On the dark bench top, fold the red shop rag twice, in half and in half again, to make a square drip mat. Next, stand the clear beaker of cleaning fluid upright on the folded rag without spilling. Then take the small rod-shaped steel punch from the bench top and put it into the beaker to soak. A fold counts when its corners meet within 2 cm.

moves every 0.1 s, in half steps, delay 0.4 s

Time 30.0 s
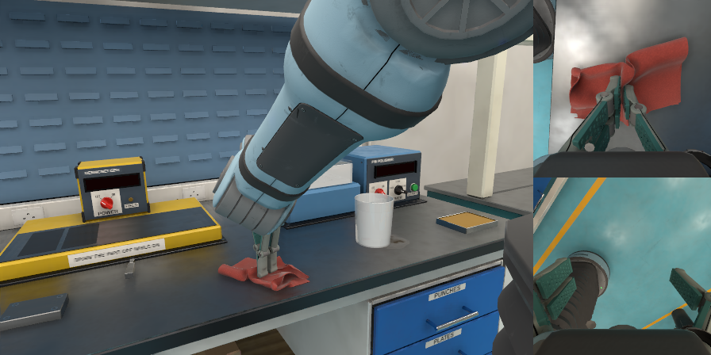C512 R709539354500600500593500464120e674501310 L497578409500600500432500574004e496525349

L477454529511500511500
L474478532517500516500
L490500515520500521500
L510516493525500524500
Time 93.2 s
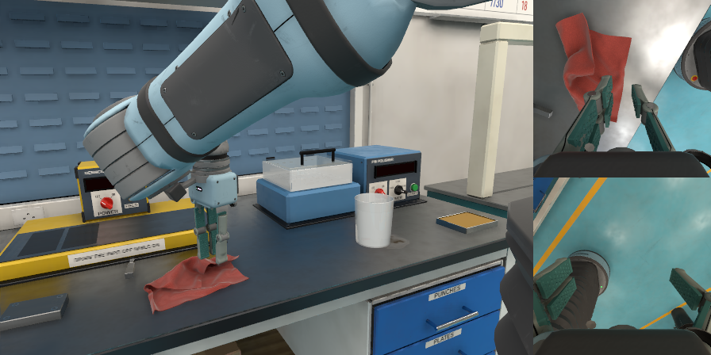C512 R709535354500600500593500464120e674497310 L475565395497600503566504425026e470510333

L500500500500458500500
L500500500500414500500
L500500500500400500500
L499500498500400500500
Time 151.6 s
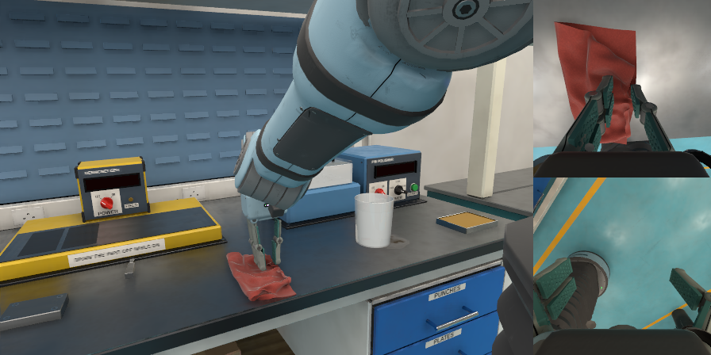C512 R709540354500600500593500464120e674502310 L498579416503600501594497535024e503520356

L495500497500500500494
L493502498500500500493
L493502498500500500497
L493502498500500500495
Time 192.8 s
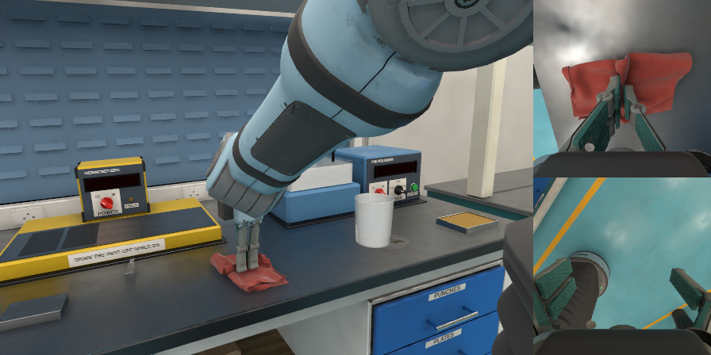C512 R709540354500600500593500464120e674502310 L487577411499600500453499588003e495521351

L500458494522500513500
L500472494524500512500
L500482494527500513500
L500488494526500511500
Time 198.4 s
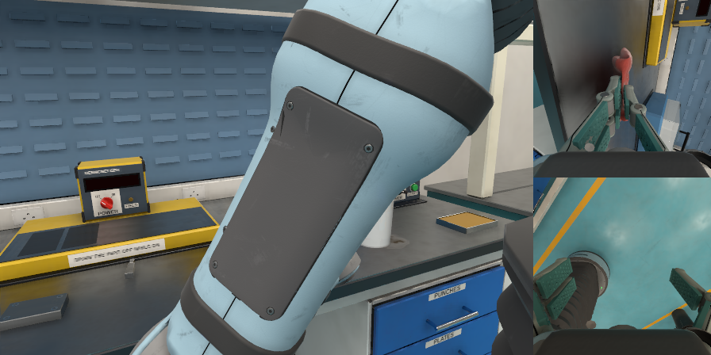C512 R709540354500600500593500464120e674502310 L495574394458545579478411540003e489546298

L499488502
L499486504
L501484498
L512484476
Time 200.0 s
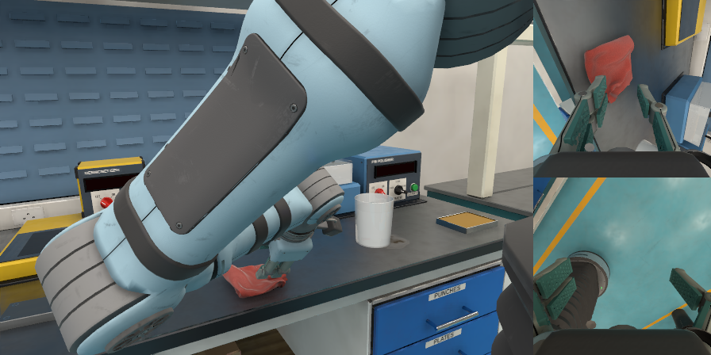C512 R709540354500600500593500464120e674502310 L499566391475570567489429570042e472531308

L492490529470520496500
L493494529472520497500
L493498529472520497500
L495500526472518497500
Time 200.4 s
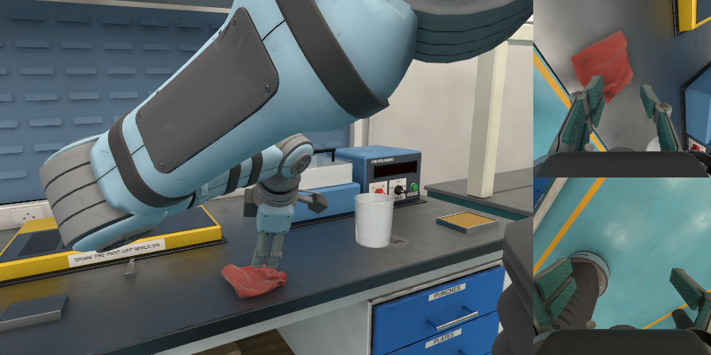C512 R709540354500600500593500464120e674502310 L497564398485585551498448585050e466518321

L494504522473518499500
L495508520473518499500
L495510518473518499500
L497516518475516501500
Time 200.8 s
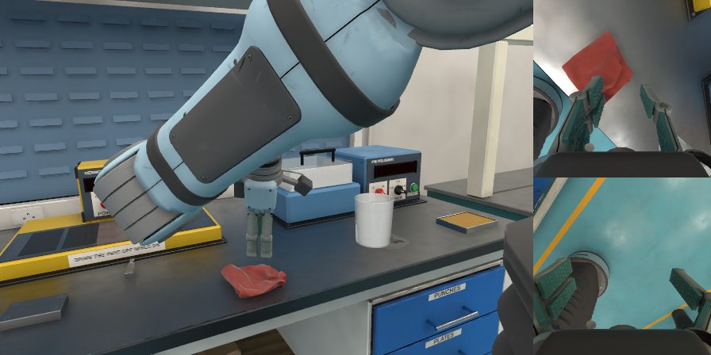C512 R709540354500600500593500464120e674502310 L495563404495595532511469595050e473520331

L498520515477516500500
L498514507486510502500
L498504501
hold
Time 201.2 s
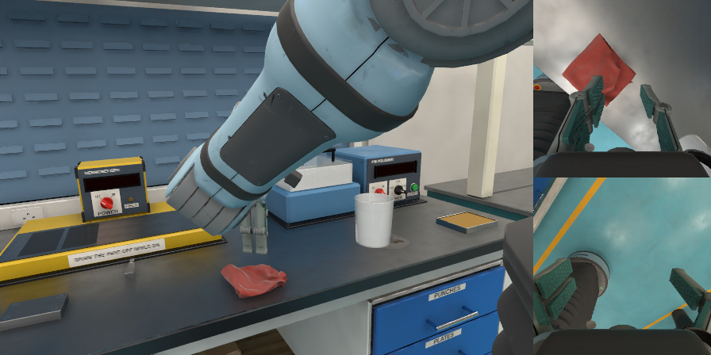C512 R709540354500600500593500464120e674502310 L494564409501599510524490596050e485523343

hold
hold
hold
L498508501502514499486
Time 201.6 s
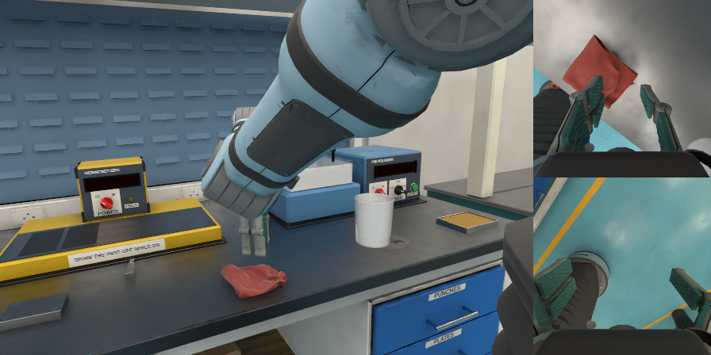C512 R709540355500600500593500464120e674502310 L494567410502600501530498595050e493521350

L498514499506526498500
L495516497506528498500
L495518495506522498492
L494522493509512495500
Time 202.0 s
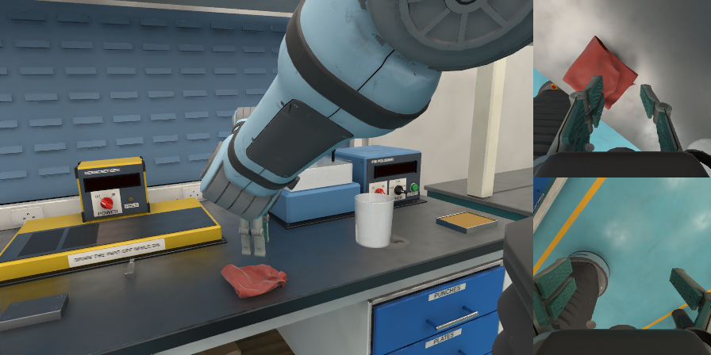C512 R709540354500600500593500464120e674502310 L494567410501600502531498595050e493522350

L493526491510504493500
L496524493510500493500
L499520496510500493500
L499516498509500495500
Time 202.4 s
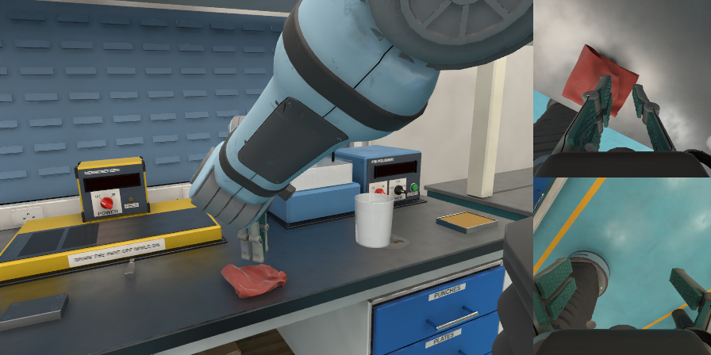C512 R709540354500600500593500464120e674502310 L493571409503600506548493587028e491523347

L499512498507500496500
L499508498507500496500
L499506498505500496500
L499504498503500497500
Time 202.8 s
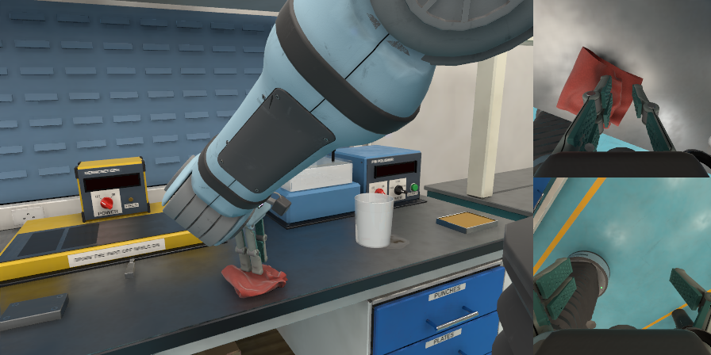C512 R709540354500600500593500464120e674502310 L493576408508599514548484586028e485525341

hold
hold
L498502499495500504493
L497504497491500505488
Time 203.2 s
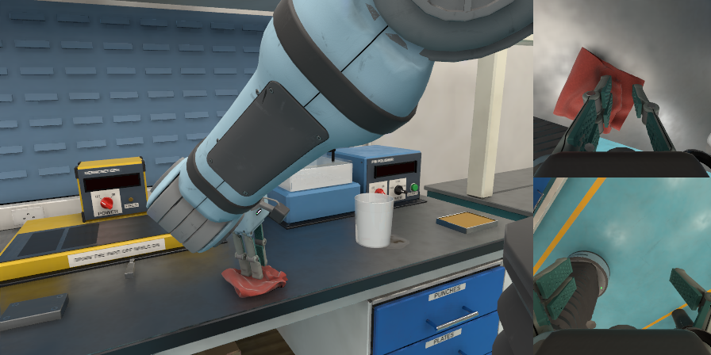C512 R709540354500600500593500464120e674502310 L493578408510598518548479585028e482525338

L499504496486500508500
L499504496484500511492
L499502496488500508500
L499502496495500504497
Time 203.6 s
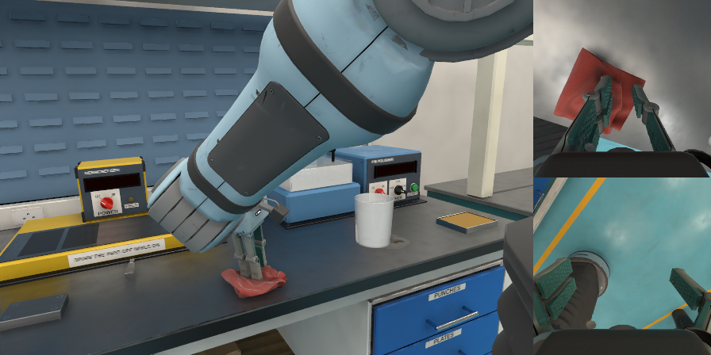C512 R709540354500600500593500464120e674502310 L492578408509598516548481586025e482525338

L496500495507500496500
L494498493518500491497
L494498493522500488500
L496498493521500486500
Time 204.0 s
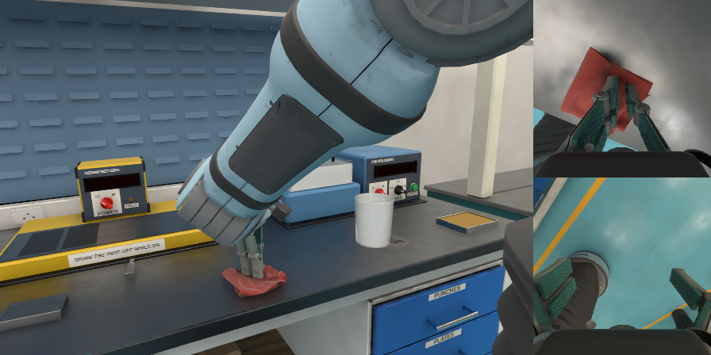C512 R709540355500600500593500464120e674502310 L492579407504600507549492587009e488526343

L498498494518500489500
L501498496510500493500
L502498499
hold
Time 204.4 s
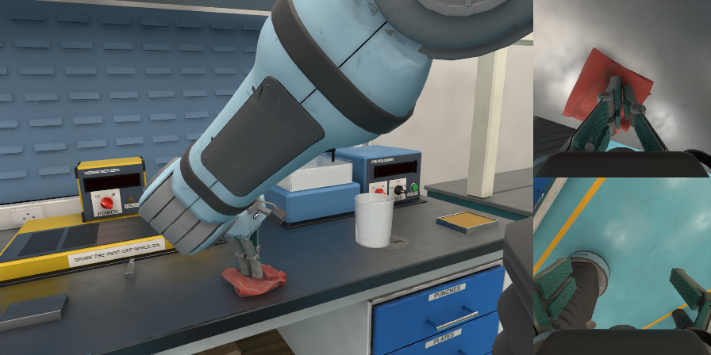C512 R709540354500600500593500464120e674502310 L491579406510598519548478585002e481525336

hold
hold
L498492499512500492500
L498486499525500487500
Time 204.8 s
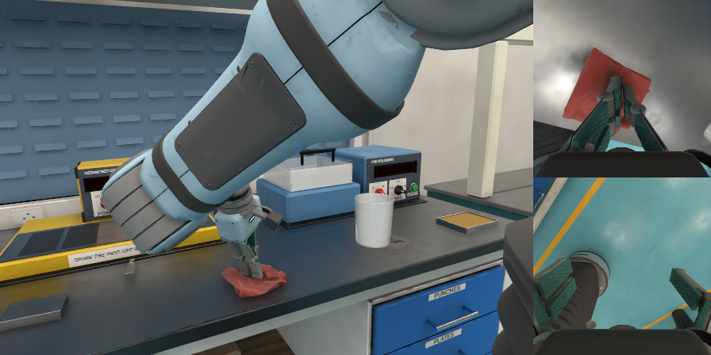C512 R709540354500600500593500464120e674502310 L491579405514596526547471583002e474522331

L499484498532502481500
L501484498533502478500
L501488498531500479500
L503494497532502481500
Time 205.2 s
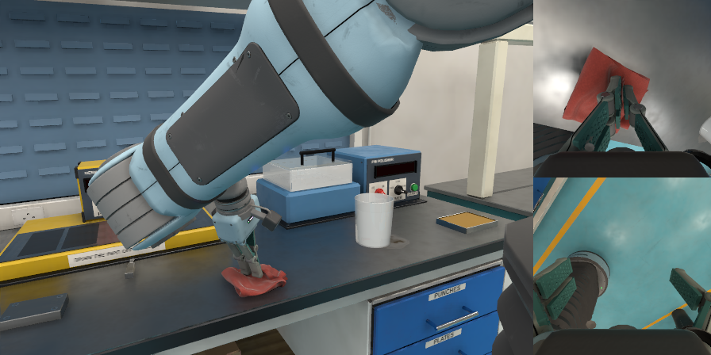C512 R709540355500600500593500464120e674502310 L491578405517593531546464582002e472521329

L503500497532502481500
L499502498530500481500
L494502500520498490500
L494500500508498498500
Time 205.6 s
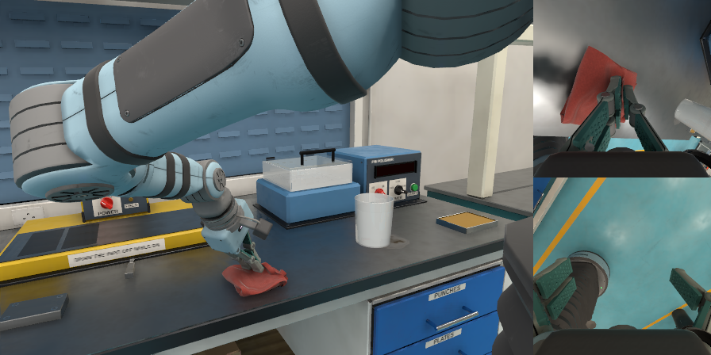C512 R709540354500600500593500464120e674502310 L491575405530580552539440570002e461507322

L500498500
hold
hold
L504502501487502506500
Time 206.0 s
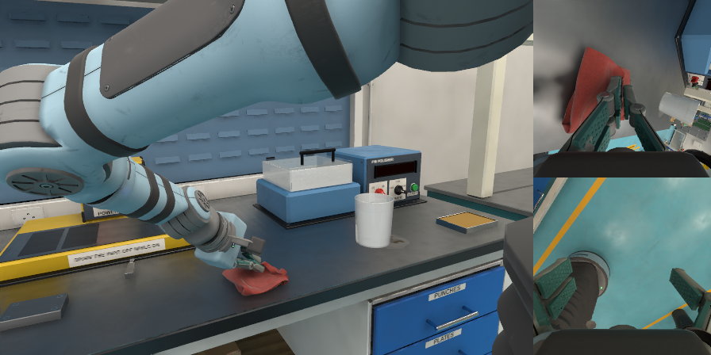C512 R709540354500600500593500464120e674502310 L491576405537566565532425558002e459504318

L505502503475502513500
L499504504472500518500
L497506505474498518500
L498508501477498515500
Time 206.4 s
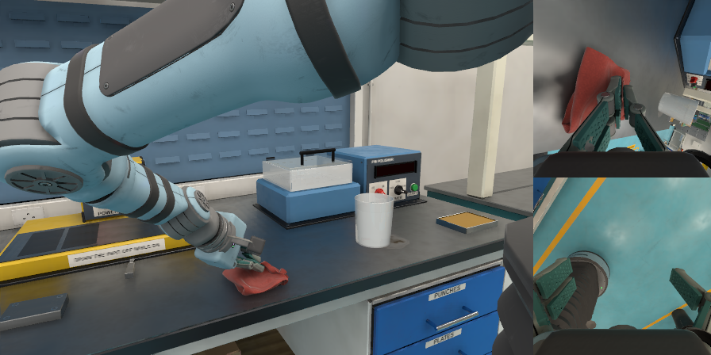C512 R709540354500600500593500464120e674502310 L491576404537567564533426559002e459504318

L497508497480498512500
L496506493484500509500
L495506489484500509500
L495504489482500511500
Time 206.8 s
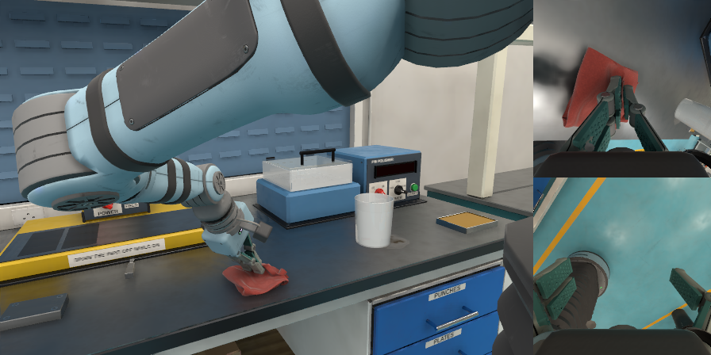C512 R709540354500600500593500464120e674502310 L491577405528583549541444572002e462509321

L495502489478500512500
L494502493473500516500
L497504497470500519500
L499506498470500519500
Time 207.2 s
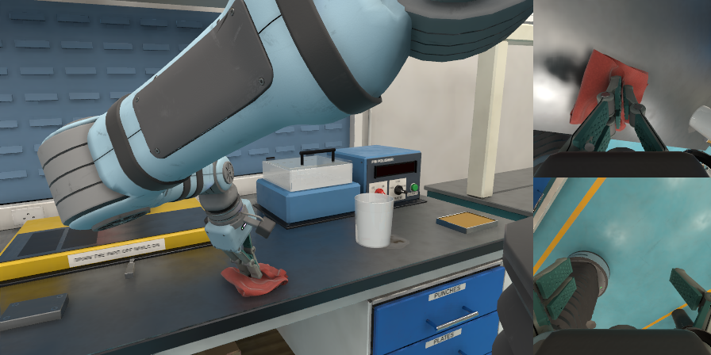C512 R709540354500600500593500464120e674502310 L490578404521590538544457579002e465514324

L502506499470500519500
L503506503472500518500
L505504503475500515500
L504504501484500511500
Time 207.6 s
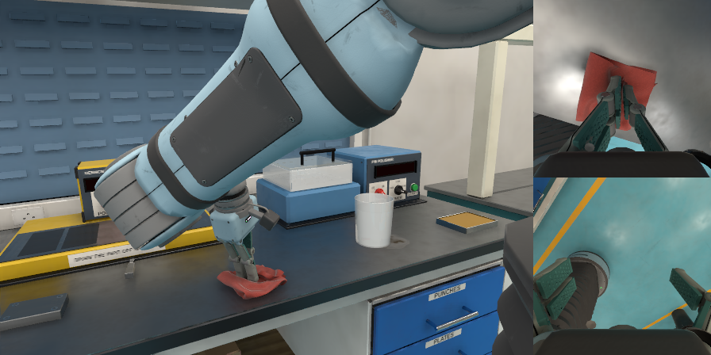C512 R709540354500600500593500464120e674502310 L489579402511598519548478585002e473521331

L502502501493500506510
L503502503497500503507
L503500503501500502509
L504500505
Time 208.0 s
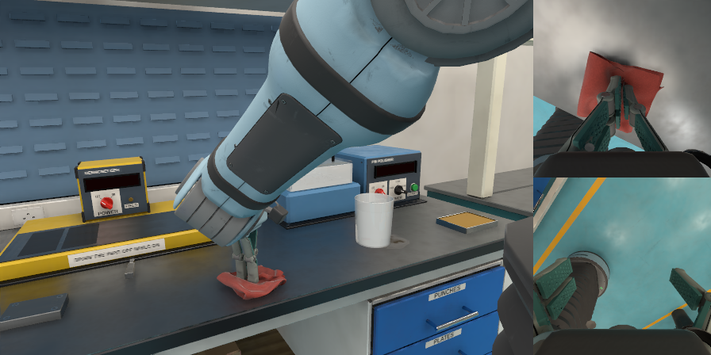C512 R709540354500600500593500464120e674502310 L489580403501600499549501587002e487526342

L502500508502500499514
L504500507
L504500505
hold
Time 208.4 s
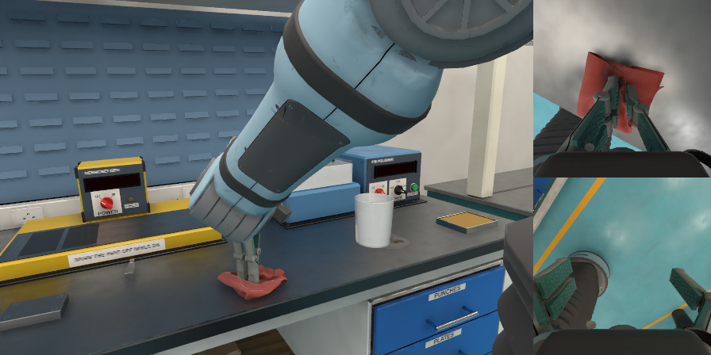C512 R709540354500600500593500464120e674502310 L490580403498600497549503587013e491526345

L501500502
hold
hold
L500490500
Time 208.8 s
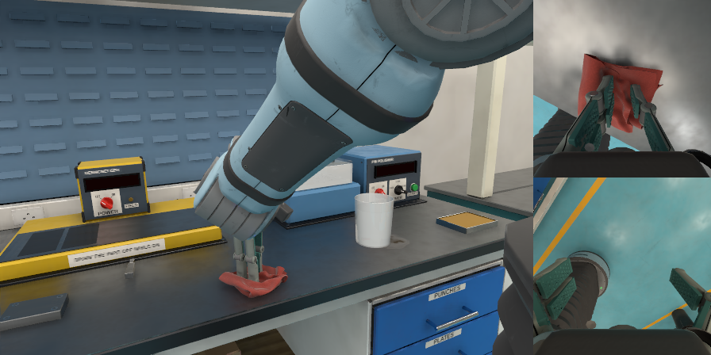C512 R709540354500600500593500464120e674502310 L491580405499600498549503587023e492526346

L500478500500500500507
L499472498500496500500
L500474492499488498519
L501482489501478498500
L501490489502468499519
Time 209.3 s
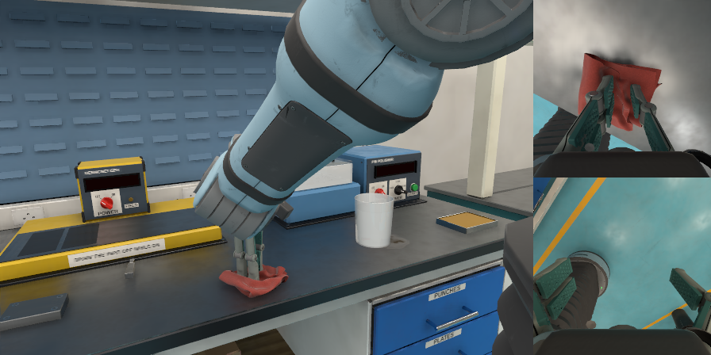C512 R709540354500600500593500464120e674502310 L491578405499600498549502587023e492526346

L501496489500464500500
L501496489499464498519
L501496489501466498500
L504494491502468499500
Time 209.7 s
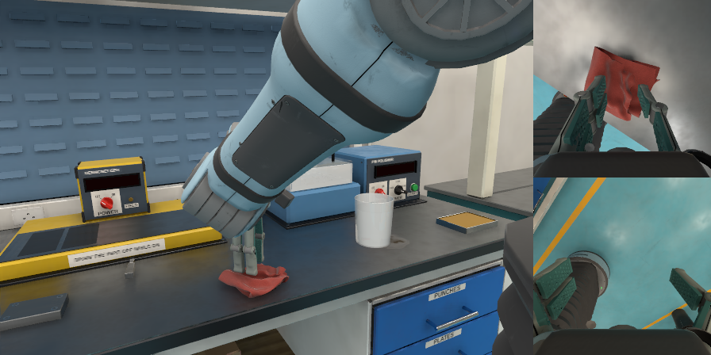C512 R709540354500600500593500464120e674502310 L491573403499600499538501593046e489525345

L502496493500480500500
hold
hold
hold
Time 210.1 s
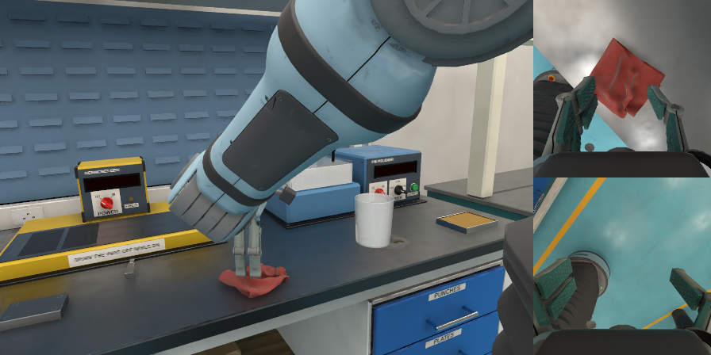C512 R709540354500600500593500464120e674502310 L491572401500600500512500599070e486525342

L495510491500496500490
L491520482500494500500
L492526486498496501500
L496526495498498499500
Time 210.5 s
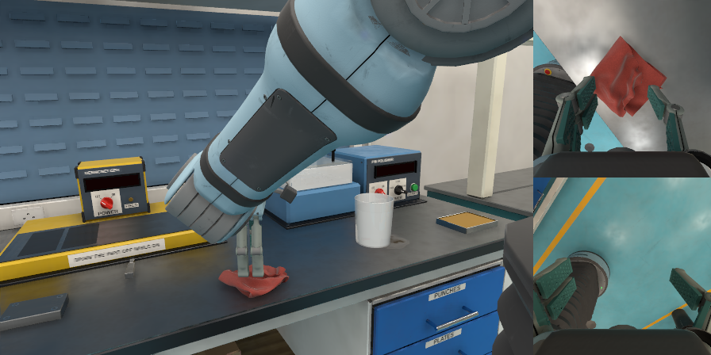C512 R709540354500600500593500464120e674502310 L492572401500600500506500600070e485525342

L500522500
L501516502
L500510500498500501500
L500506500
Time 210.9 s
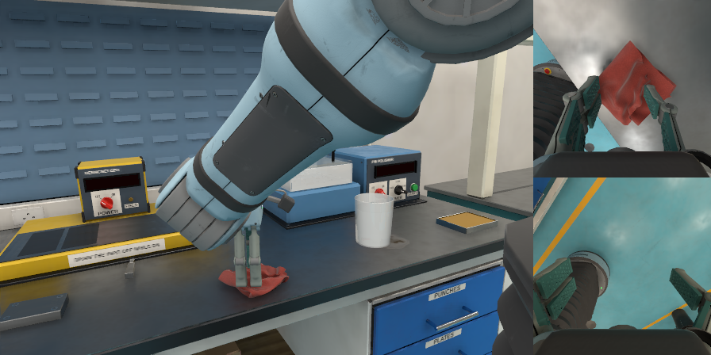C512 R709540354500600500593500464120e674502310 L490576398500600499503501600060e484526339

hold
L500502500500500500507
L501502502
L500504506500500500512
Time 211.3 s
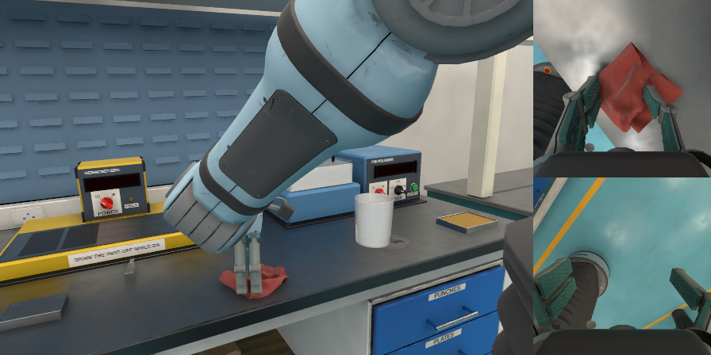C512 R709540354500600500593500464120e674502310 L490580398500600498502502600060e485527340

L500504508
L500502508501500502507
L500502508
L500504508500500500508
